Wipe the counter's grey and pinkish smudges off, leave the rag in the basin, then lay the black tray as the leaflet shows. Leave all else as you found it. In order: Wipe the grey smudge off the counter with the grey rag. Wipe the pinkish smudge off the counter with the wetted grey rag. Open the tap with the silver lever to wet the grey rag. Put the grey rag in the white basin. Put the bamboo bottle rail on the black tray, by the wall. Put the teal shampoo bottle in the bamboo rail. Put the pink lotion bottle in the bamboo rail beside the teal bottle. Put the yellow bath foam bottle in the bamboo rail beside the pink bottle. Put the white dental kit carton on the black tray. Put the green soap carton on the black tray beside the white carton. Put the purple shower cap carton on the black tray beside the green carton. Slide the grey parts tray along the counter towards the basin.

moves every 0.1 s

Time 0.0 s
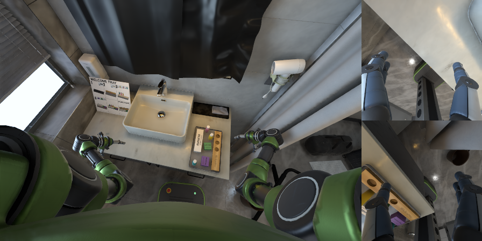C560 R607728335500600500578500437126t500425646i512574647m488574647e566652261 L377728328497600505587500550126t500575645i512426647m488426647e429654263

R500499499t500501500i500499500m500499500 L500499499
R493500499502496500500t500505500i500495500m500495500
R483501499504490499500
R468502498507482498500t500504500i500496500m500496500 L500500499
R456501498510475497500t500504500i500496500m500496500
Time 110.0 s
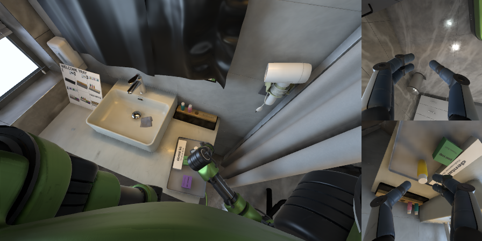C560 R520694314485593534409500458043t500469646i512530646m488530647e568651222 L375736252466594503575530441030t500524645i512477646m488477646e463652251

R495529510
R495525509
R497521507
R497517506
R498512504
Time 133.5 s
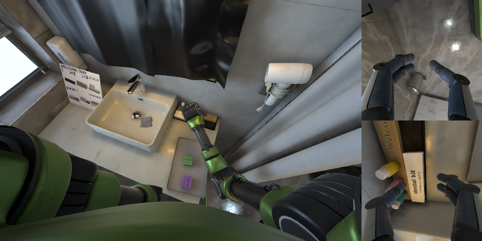C560 R513696368498598518471516406063t500459645i512539647m488539646e541651266 L375736251466594503575529441030t500524645i512477646m488477646e463652251

R496498425504493507500
R495499424502493507500
R495499425501493506500
R495498426499494506500
R496497426497494505500
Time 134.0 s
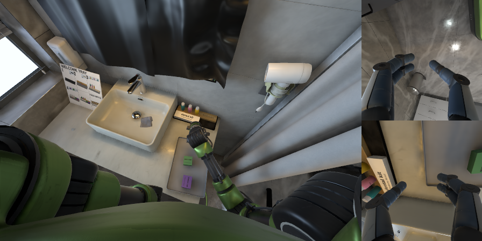C560 R510695336487597520479517404063t500459645i512539647m488539646e554655236 L375736252466594503575530441030t500524645i512477646m488477646e463652251

R497495426496494505500
R497494427495493505500
R497494432493493505500
R497496441492493505500
R497504458492494505500
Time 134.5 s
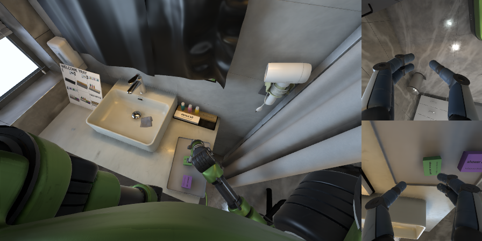C560 R509693307479597510488508401063t500459645i512539647m488539646e570649218 L375736252466594503575530441030t500524645i512477646m488477646e463652251

R497512475494496504500
R498512489496498502500
hold
hold
hold
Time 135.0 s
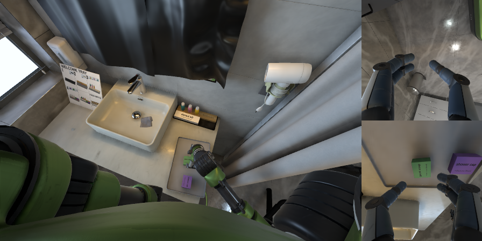C560 R508696303476597505490503401063t500459645i512539647m488539646e573648215 L375736252466594503575530441030t500524645i512477646m488477646e463652251

hold
hold
R500501500
R499501500
hold
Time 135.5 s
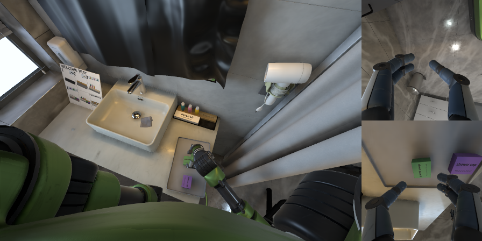C560 R508697303476597505490503401063t500459645i512539647m488539646e572648215 L375736252466594503575530441030t500524645i512477646m488477646e463652251

hold
hold
R499512500
R497525501
R496535501
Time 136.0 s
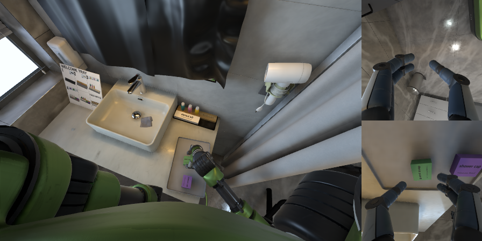C560 R507702303476597505490503401063t500459645i512539647m488539646e572648216 L375736252466594503575530441030t500524645i512477646m488477646e463652251

R496536501
R497532500
R497527499
R498517499
hold
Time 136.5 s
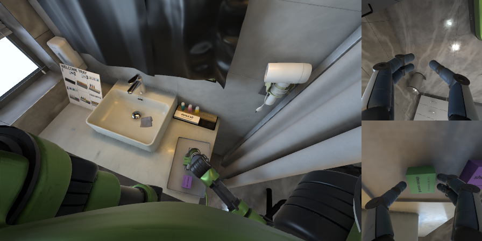C560 R506714303476597505490503401063t500459645i512539647m488539646e572649218 L375736252466594503575530441030t500524645i512477646m488477646e463652251

hold
hold
Rt500504500i500496500m500496500
Rt500505500i500495500m500495500
Rt500505500i500495500m500495500
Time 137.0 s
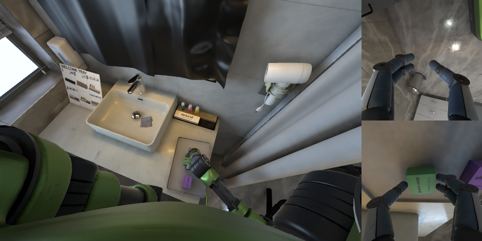C560 R506714303476597505490503401056t500463645i512536647m488536646e572649218 L375736252466594503575530441030t500524645i512477646m488477646e463652251

Rt500505500i500495500m500495500
Rt500502500i500499500m500499500
Rt500508499i500494499m500494499
Rt500518495i500486497m500486497
Rt500526492i500479495m500480495
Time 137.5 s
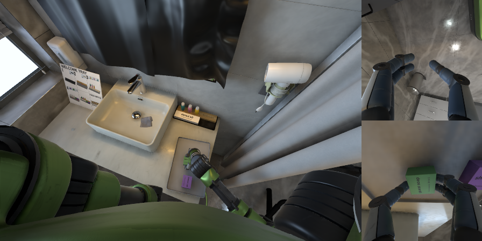C560 R506714303476597505490503401047t500468645i512533646m488533646e572649218 L375736252466594503575530441030t500524645i512477646m488477646e463652251

Rt500522493i500481495m500482496
Rt500520495i500481496
Rt500517496i500483497m500483497
Rt500516496i500484497m500485497
R500498500t500515497i500485497m500486497
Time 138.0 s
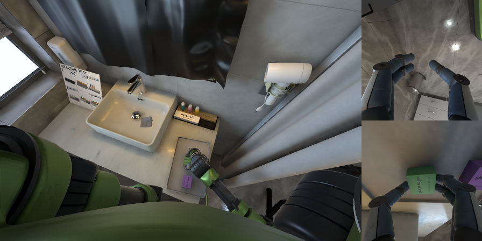C560 R506714303476597505490503401047t500468645i512532647m488532646e572649218 L375736252466594503575530441030t500524645i512477646m488477646e463652251

R500488500t500514497i500487497m500487497
R501478502t500513497m500488497
R505473511504502499500i500488498m500489498
R511476524507505498500t500512498
R518482541509507497500i500489498
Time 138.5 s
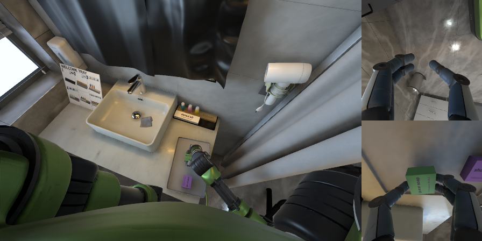C560 R508705309478597511487508401047t500468645i512532647m488532646e571649217 L375736252466594503575530441030t500524645i512477646m488477646e463652251

R523488554509508497500
R526492561508507498500
R528494564506506498500
R529494565505506499500m500490498
R529494565504505499500t500512498
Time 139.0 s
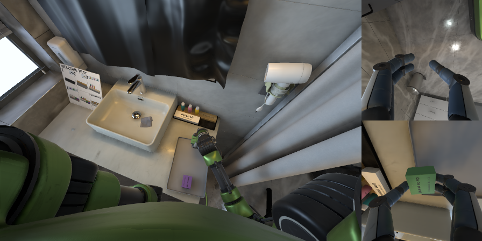C560 R519702336482596522478517404048t500467645i512532647m488532646e558653225 L375736252466594503575530441030t500524645i512477646m488477646e463652251

R528494565503505500500
R528494565501505500500i500490498
R528494563500505501500
R527495560498504501500
R524498552497504501500
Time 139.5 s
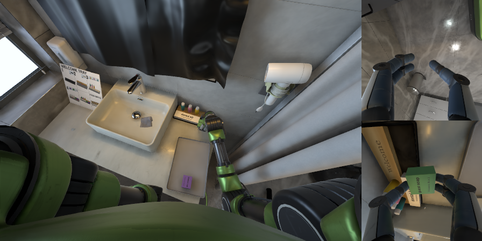C560 R531700363482596522471517406048t500467645i512532647m488532646e550655246 L375736251466594503575530441030t500524645i512477646m488477646e463652251

R519502543496504501500
R512510526497503501500
R506515512
R502513502500501501500
hold
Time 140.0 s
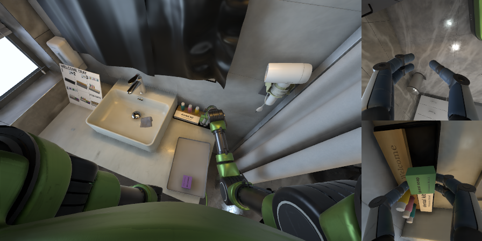C560 R535705372481596519468513406048t500467645i512532647m488532646e549653259 L375736251466594503575530441030t500524645i512477646m488477646e463652251

R500501499
hold
hold
R500501499
R500503498499500499500
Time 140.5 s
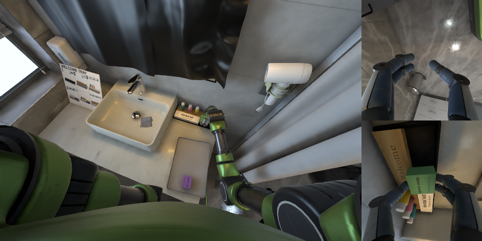C560 R535705372481596520468513406048t500467645i512532647m488532646e549653259 L375736251466594503575530441030t500524645i512477646m488477646e463652251

R500504498
R500505498
R500506499
R500506499
R500506499
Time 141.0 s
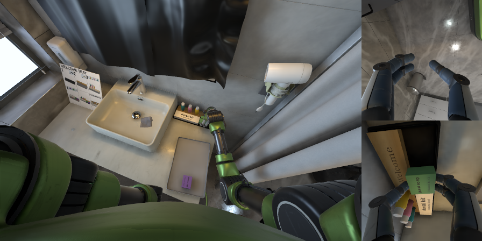C560 R535708372482597519468512406048t500467645i512532647m488532646e549653259 L375736251466594503575530441030t500524645i512477646m488477646e463652251

R500505499
R500506499
R500506499
R500506499
R500505500
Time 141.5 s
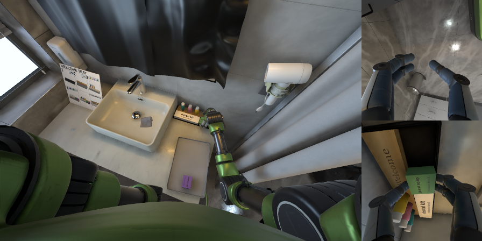C560 R535711372482597519468512406048t500467645i512532647m488532646e549653259 L375736251466594503575530441030t500524645i512477646m488477646e463652251

R499505500
R498504500
R496502500
R495501501
R495501501
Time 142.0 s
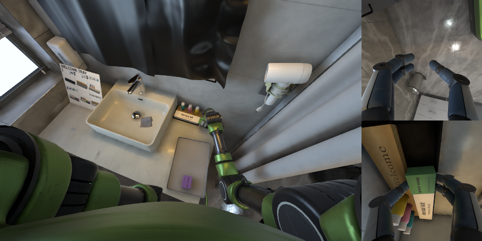C560 R534713373482597519468512406048t500467645i512532647m488532646e548653260 L375736251466594503575530441030t500524645i512477646m488477646e463652251

R497502500
R499502499
hold
hold
R500499499
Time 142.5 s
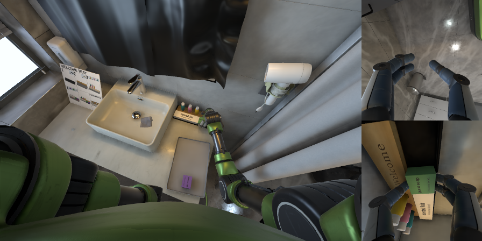C560 R533713373482597519468512406048t500467645i512532646m488532646e548653261 L375736252466594503575530441030t500524645i512477646m488477646e463652251

hold
hold
hold
Rt500507499i500494499m500494499
Rt500501500i500499500m500499500
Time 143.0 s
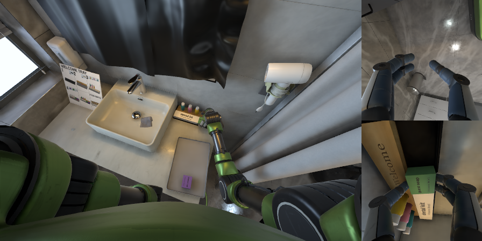C560 R533713373482597519468512406048t500467645i512532646m488532646e548653261 L375736251466594503575530441030t500524645i512477646m488477646e463652251

Rt500499500i500501500m500501500
Rt500498500i500503500m500503500
Rt500497500i500504500m500504500
Rt500495500i500506500m500506500
Rt500495500i500507500
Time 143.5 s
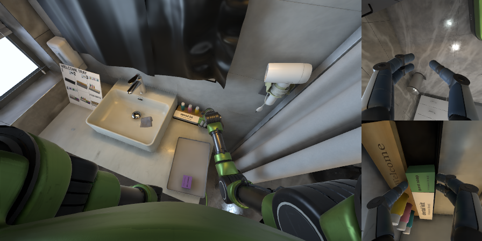C560 R533713373482597519468512406058t500462645i512537647m488537646e548653261 L375736251466594503575530441030t500524645i512477646m488477646e463652251

Ri500504500
hold
hold
hold
hold
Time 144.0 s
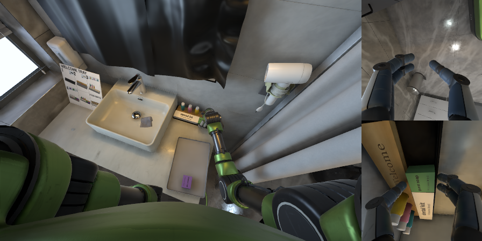C560 R533713373482597519468512406063t500459645i512540646m488539646e548653261 L375736251466594503575530441030t500524645i512477646m488477646e463652251

R501488499
R503477495500503500500
R510471480501511499500
R518473462502521499500
R527479445504529499500
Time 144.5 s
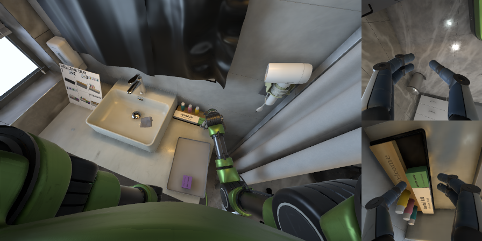C560 R537704365486596523454514412063t500459645i512540646m488539646e549654254 L375736251466594503575529441030t500524645i512477646m488477646e463652251

R532484436505532499500
R533489435504530499500
R530491440504527499500
R525494451503522500500
R519496462503516500500
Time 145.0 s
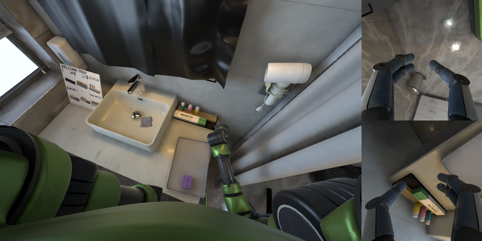C560 R550699340497595533423519439063t500459645i512540646m488539646e553654229 L375736252466594503575530441030t500524645i512477646m488477646e463652251

R512498478502510500500
hold
hold
R500501499499500500500
hold
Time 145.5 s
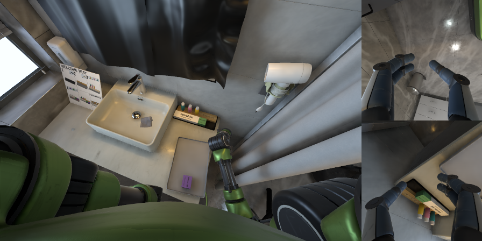C560 R552699337500594534419520444063t500459645i512540646m488539646e554653223 L375736252466594503575530441030t500524645i512477646m488477646e463652251

R500500499
hold
B499505497
B496515493
B493526488
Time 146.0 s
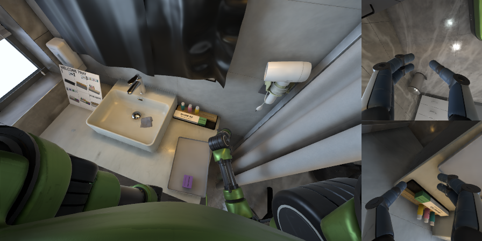C560 R551699336499594533419519444063t500459645i512540646m488539646e553653224 L374735251465594503575530441030t500524645i512477646m488477646e462652251

B491536484
B489546479
B487554476
B486560473
B486563471
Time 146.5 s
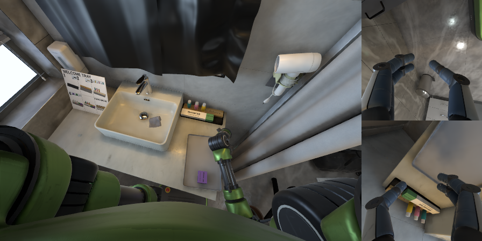C560 R552699337499594533419519444063t500459645i512540646m488539646e557653225 L375736252466594503575530441030t500524645i512477646m488477646e465652252

B485566469
B485567469
B485566470
B485562471
B486557473
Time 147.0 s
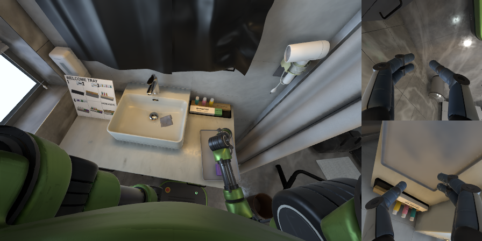C560 R553699337500594533419520444063t500459645i512540646m488539646e558653225 L376736252466594503575529441030t500524645i512477646m488477646e466652252

B488551476
B490543481
B492533485
B495522489
B497511494
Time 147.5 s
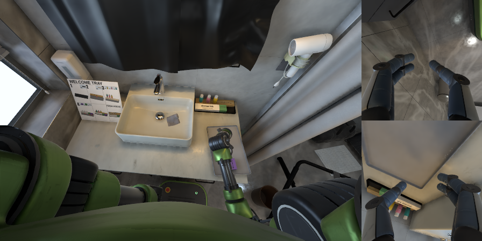C560 R554698337500594533419520444063t500459645i512540646m488539646e556653224 L376737252466594503575529441030t500524645i512477646m488477646e465652251

hold
hold
hold
hold
hold
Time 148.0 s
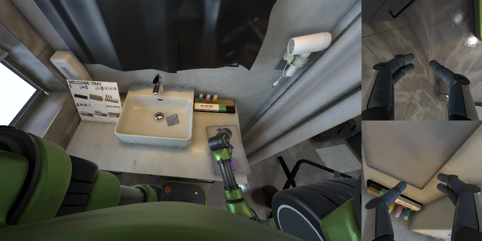C560 R552699336499594533419519444063t500459645i512540646m488539646e553653223 L375736251466594503575530441030t500524645i512477646m488477646e462652251

R504496488498504501500
R512493475495509502500
R521490459492515503500
R526487449490520504500
R530487440488524504500
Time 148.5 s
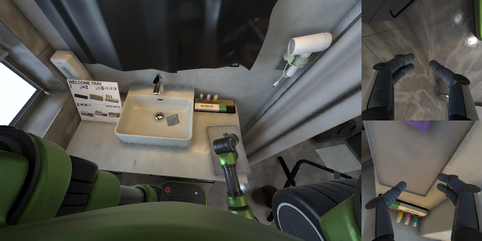C560 R559695322501597524410511459063t500459645i512540646m488539646e554651218 L375736252466594503575530441030t500524645i512477646m488477646e462652251

R531487437486526503500
R530491440484526502500
R526496448484525501500
R518505464487519501500
R510512480491512500500
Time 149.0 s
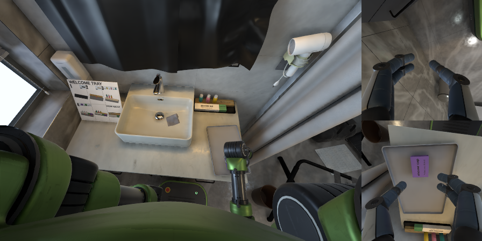C560 R571694300503600504400503491063t500459645i512540646m488539646e550649211 L375736252466594503575530441030t500524645i512477646m488477646e463652251

R504512492495506500500
R502507497
hold
hold
hold
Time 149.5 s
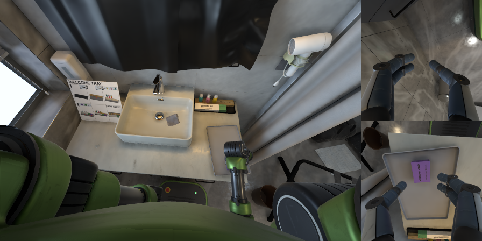C560 R571696298503600500400503494063t500459645i512540646m488539646e549649212 L375736252466594503575530441030t500524645i512477646m488477646e463652251

R501513500
R502526500
R502536499499499500500
R502537499
R501533500
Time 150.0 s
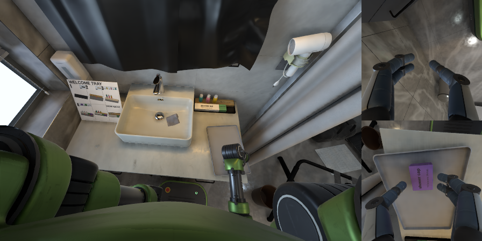C560 R572708298503600499400503493063t500459645i512540646m488539646e549649212 L375736252466594503575530441030t500524645i512477646m488477646e463652251

R501527500
R500517500
hold
hold
hold
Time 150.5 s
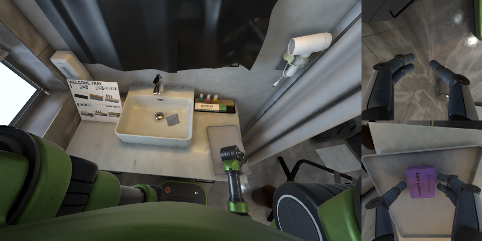C560 R572714299503600500400503493063t500459645i512540646m488539646e549650212 L375736252466594503575530441030t500524645i512477646m488477646e463652251

Rt500504500i500496500m500496500
Rt500505500i500495500m500495500
Rt500505500i500495500m500495500
Rt500505500i500495500m500495500
Rt500505500i500495500m500495500
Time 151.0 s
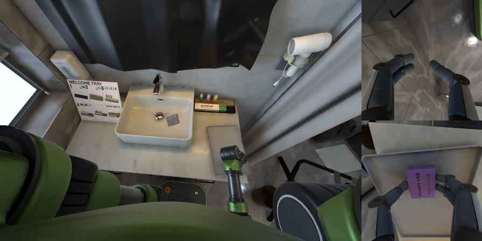C560 R572714299503600500400503493051t500465646i512534647m488534647e549650212 L375736252466594503575530441030t500524645i512477646m488477646e463652251

Ri500497500m500497500
Rt500513497i500491498m500491498
Rt500521493i500484496m500484496
Rt500521493i500483496m500483496
Rt500519495
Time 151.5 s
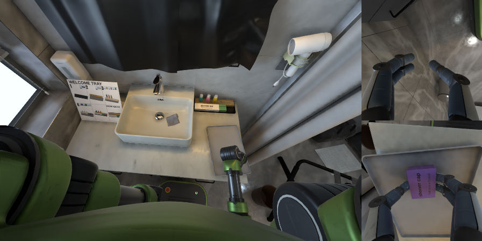C560 R572714299503600500400503493046t500469644i512533646m488532646e549650212 L375736252466594503575530441030t500524645i512477646m488477646e463652251

Rt500516496i500484497m500484497
Rt500515497i500485497m500485497
R500498499t500514497i500486497m500486497
R500487499t500514497i500487497
R500476500501501500500t500513497i500488498m500488498
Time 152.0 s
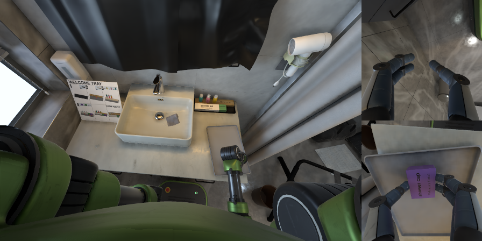C560 R572711298503600500400503493047t500468645i512532646m488532646e549650212 L375736252466594503575530441030t500524645i512477646m488477646e463652251

R501474503504507499500
R502480506508515498500
R505487515512522498500t500512498
R507491524514525498500i500488498
R510494534515527499500
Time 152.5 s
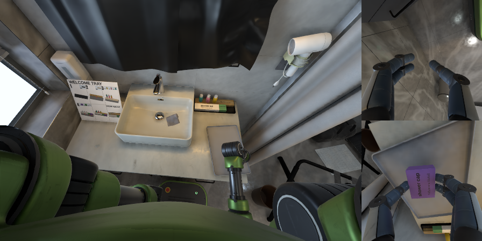C560 R574704305507599513402504520047t500468645i512532646m488532646e549650214 L375736252466594503575530441030t500524645i512477646m488477646e463652251

R512497542516528500500
R514499548516528501500i500490498m500490498
R515500551515528502500i500491498
R515499553514528504500t500512497
R514499553514528506500
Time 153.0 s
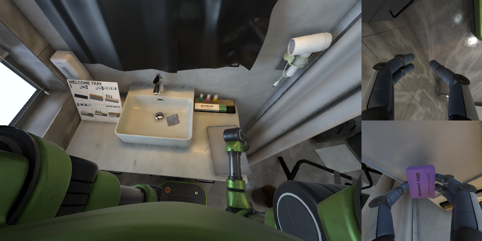C560 R580704327514594531420492559047t500468645i512532646m488532646e549654232 L375736252466594503575530441030t500524645i512477646m488477646e463652251

R514499553514528507500
R513500552513528508500
R513499550512528510500
R512498548512528511500
R511497546511528512500
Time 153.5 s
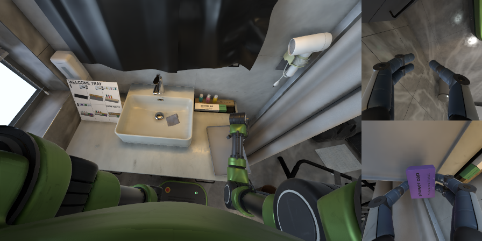C560 R586704349517589542454470583047t500468645i512532646m488532646e552654254 L375736251466594503575530441030t500524645i512477646m488477646e463652251

R510497544510527512500
R509497541510527513500
R508497539509527514500
R507496536509527514500
R507495535508527515500
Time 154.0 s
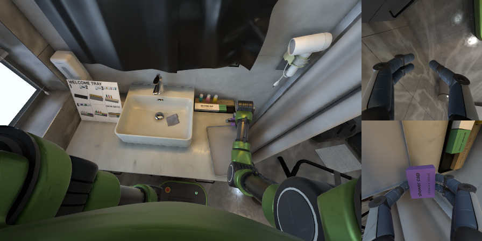C560 R589703367518586547498453588047t500468645i512532646m488532646e557650272 L375736251466594503575530441030t500524645i512477646m488477646e462652251

R506495532508527515500
R505494530507527516500
R504495527506527516500
R504494526506527516500
R503494524505527516500
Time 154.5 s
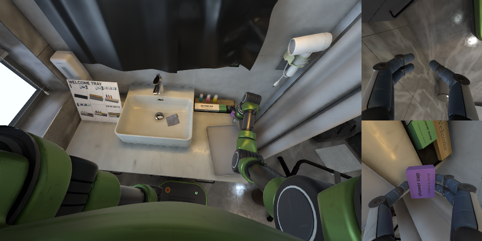C560 R591701381518586548544450574047t500468645i512532646m488532646e563644284 L375736251466594503575530441030t500524645i512477646m488477646e462652251

R503494522505527516500
R502494520505527516500
R501495518504527516500
R501494517504528516500
R501494516503528516500
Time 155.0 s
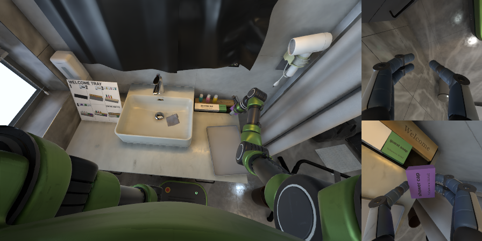C560 R592699389517587545581461544047t500468645i512532646m488532646e567640290 L375736251466594503575530441030t500524645i512477646m488477646e462652251

R501494515503528516500
R500495513503527516500
R500495512503527516500
R500495510502528515500
R499495509501528515500
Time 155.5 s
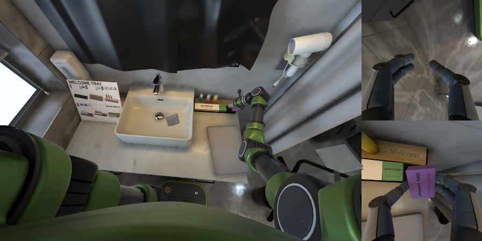C560 R592697395514590541598482504047t500468645i512532646m488532646e570638293 L375736251466594503575530441030t500524645i512477646m488477646e462652251

R498496508501528515500
R498496507500528515500
R499497506500529514500
R499497506500529513500
R498497505500529513500
